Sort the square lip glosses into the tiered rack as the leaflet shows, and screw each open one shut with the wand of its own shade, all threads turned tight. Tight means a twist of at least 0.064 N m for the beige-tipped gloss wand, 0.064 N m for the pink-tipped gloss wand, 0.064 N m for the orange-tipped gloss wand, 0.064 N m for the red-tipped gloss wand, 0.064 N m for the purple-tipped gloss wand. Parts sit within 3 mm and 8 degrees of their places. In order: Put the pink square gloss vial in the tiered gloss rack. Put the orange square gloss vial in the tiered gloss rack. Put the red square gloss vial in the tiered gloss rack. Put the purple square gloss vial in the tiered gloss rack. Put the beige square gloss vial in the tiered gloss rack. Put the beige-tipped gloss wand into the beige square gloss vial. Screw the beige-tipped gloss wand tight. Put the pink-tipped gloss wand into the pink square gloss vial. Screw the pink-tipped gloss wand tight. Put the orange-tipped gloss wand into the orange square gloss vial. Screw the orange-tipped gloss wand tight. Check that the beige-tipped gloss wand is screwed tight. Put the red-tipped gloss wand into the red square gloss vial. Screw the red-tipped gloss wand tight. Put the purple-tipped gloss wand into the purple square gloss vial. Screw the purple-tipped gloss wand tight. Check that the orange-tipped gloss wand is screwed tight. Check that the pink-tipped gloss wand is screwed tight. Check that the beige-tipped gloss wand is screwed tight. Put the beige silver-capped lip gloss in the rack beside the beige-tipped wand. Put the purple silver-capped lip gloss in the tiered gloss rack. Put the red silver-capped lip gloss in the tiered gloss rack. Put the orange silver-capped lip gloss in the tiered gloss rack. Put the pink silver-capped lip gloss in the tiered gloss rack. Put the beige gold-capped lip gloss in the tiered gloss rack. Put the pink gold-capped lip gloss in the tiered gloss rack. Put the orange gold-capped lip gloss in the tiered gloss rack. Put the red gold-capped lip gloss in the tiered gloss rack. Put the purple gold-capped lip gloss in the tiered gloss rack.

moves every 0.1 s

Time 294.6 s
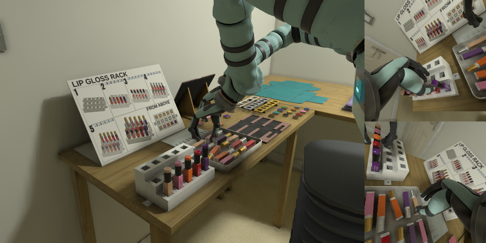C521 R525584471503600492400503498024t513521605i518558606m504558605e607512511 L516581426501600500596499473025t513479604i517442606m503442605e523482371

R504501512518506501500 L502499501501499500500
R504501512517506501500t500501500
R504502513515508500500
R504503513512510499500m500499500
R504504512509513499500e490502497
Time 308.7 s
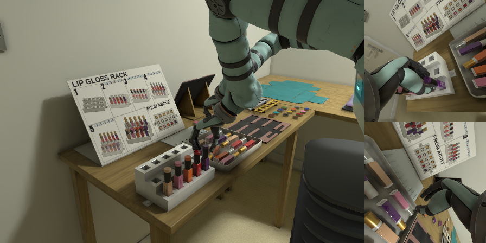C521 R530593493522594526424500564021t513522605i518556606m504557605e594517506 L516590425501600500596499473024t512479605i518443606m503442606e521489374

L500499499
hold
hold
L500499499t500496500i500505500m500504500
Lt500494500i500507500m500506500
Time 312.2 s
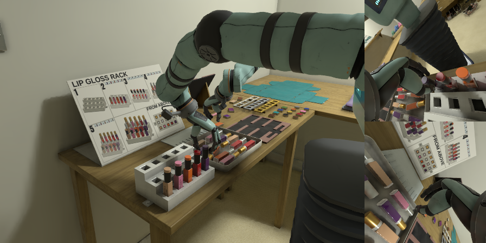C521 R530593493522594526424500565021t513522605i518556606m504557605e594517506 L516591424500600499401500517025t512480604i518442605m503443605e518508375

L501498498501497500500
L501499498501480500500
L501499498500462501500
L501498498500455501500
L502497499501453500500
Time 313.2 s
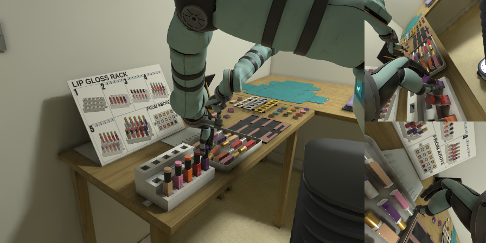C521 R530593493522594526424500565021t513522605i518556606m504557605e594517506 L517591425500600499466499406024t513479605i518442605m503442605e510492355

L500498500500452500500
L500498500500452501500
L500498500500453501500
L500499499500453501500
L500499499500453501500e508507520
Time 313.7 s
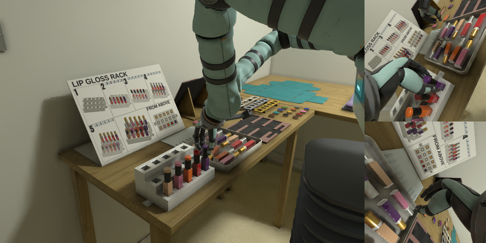C521 R530593493522594526424500565021t513522605i518556606m504557605e593517506 L516591426501600500554499416024t513479605i518442605m503442605e517486365

L500499499500453501500e505513517
Re499503501 L501499498499455501500e507515519
L502500498499466501500
L501499500499479501500
L500497501500490501500
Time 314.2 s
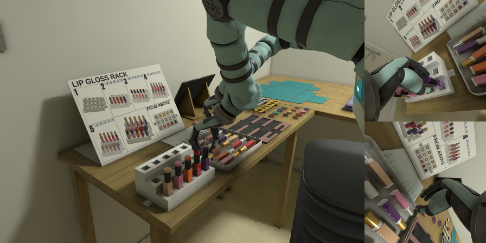C521 R530593493522594526424500564021t513522605i518556606m504557605e594517506 L516590426501600500596499470024t513479605i518442605m503442605e521490373

hold
hold
L501498498
Lt500495500i500502500m500503500
Lt500493500i500505500m500505500
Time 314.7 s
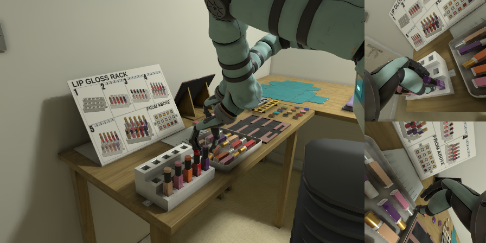C521 R530593493522594526424500564021t513522605i518556606m504557605e593517506 L516591426501600500596499473023t513478605i518442605m503443605e521490374

Lt500493500m500505500
Lt500494500i500505500m500505500
Lt500498500i500505500m500505500
Lt500500499i500500499m500506500
Lt500494498i500502499m500501499
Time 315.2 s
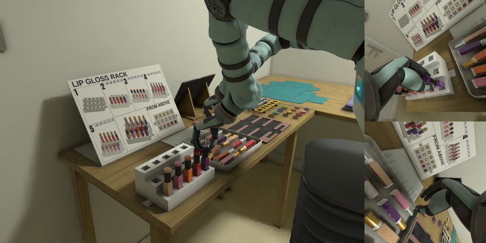C521 R530593493522594526424500565021t513522605i518556606m504557605e593517506 L516590426501600500596499473013t513474605i518448606m503450606e521490374

Lt501487496i500505498m500501498
L500499499500503500500t501486496i500506498
L501499499500517500500m500503499
L501498498500533500500t501489497i499507498
L500498498500540500500i499508498m500504498
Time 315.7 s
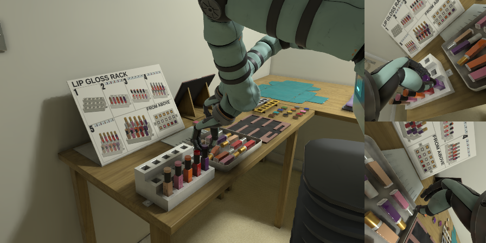C521 R530593493522594526424500564021t513522605i518556606m504557605e593517506 L517591426500600499586499448011t513471604i518447605m503449605e517491368

L501499498500541499500t501487496i499509498m501505498e482503470
Re500501500 L501499498501542499500t501486495i499510497e487501473
L501498498501542500500
L501498498501542500500
L501501497500542499500m500505498
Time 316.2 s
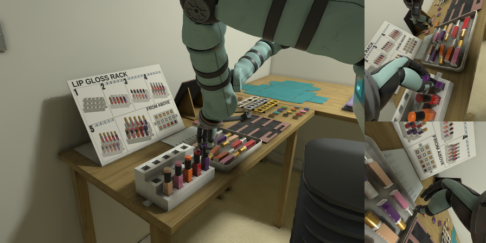C521 R530593493522594526424500565021t513522605i518556606m504557605e594517506 L517591426500600499523499403010t514471605i517447605m504449605e510491356

L500499498500541499500
L500498499500541499500
L500498499500542499500t497486495m500503499
L500499498500539499500t497489497i500508498m500502499
L501499498500523500500t498497499i500503499m501500500
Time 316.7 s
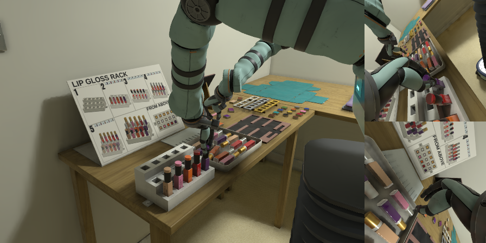C521 R530593493522594526424500564021t513522605i518556606m504557605e594517506 L517591425500600499447499415009t517471605i517447605m503452604e512492359

L501498498500507500500t499501500i500500499m500498500
Lt498502500i500499500m500497500
Lt498502500i500498500m500498500
Lt499502500i500498500m500497500
Lt499506500i500495500m500494500
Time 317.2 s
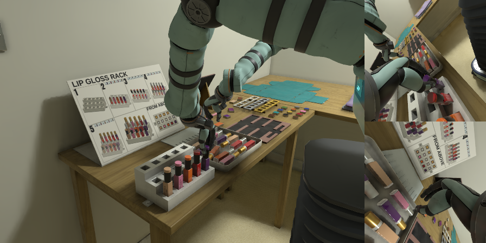C521 R530593493522594526424500565021t513522605i518556606m504557605e594517506 L517591425500600499442499419015t516474605i517444605m503448605e512492360

L501499499t498505500i500497500
Lt497504500i500499500
hold
L501498499500497500500
L501498499500481500500
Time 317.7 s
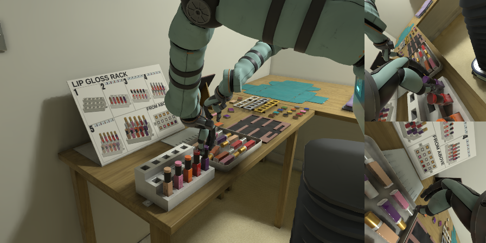C521 R530593493522594526424500564021t513522605i518556606m504557605e594517506 L517591425500600499444499417024t514479605i517442605m503443605e512492360

L501499500500463500500
L501498500500455501500t499500500
L501498499500453501500
L501498499500453501500e498504498
L500499499500454501500e502505508
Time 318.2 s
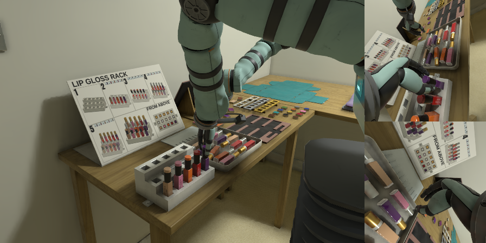C521 R530593493522594526424500565021t513522605i518556606m504557605e594517505 L517591425501600499522498402024t513479605i517442605m503443605e511491355

Re499502500 L500499500501454501500e505505517
L501499500501453501500
L500500501500453501500e515502532
L500497501500456501500
L502498500500467501500
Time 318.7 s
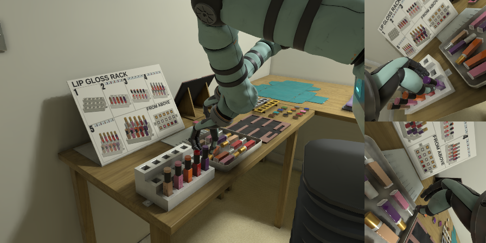C521 R530593493522594526424500564021t513522605i518556606m504557605e594517506 L516591426501600500589499455024t513479605i517442605m503443605e517492369

L501497499499479501500
L501498498499490501500
hold
hold
hold
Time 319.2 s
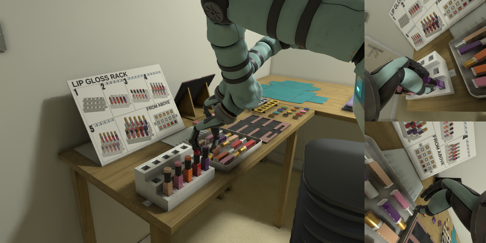C521 R530593493522594526424500564021t513522605i518556606m504557605e594517506 L516591426500600499596500473024t513479605i517442605m503443605e520492373

Lt500496500i501503500m500502501
Lt500494500i501505500m500504501
Lt500494500i500505500m500504500
Lt500494500i500505500m500506500
L500499499t500494500i500505500m500506500
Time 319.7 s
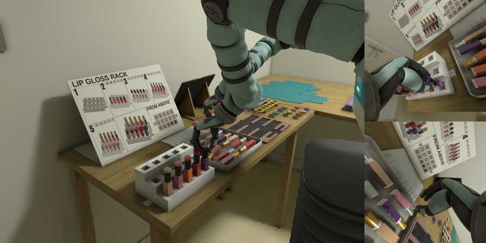C521 R530593493522594526424500565021t513522605i518556606m504557605e594517506 L516591426500600499596500473013t513473605i518447606m503448606e520491373

Lt500499500i500501500m500505500
Lt501492497i500504498m500501498
Lt502481493i499511496m500504497
Lt503472487i499517493m501507496
Lt503472487i499518493m501509496
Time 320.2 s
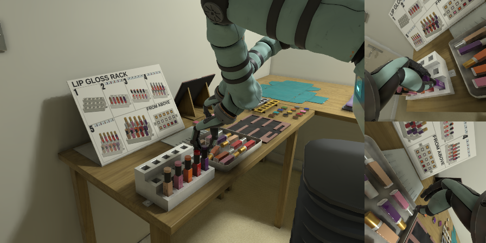C521 R530593493522594526424500564021t513522605i518556606m504557605e594517506 L516591426500600499596500473009t513470604i519448605m503449605e520492373

L501498498501502500500
L501498498501513500500m500510496
L501499499500525499500
L500499499500531499500i496518492e486502478
L500498498500532500500
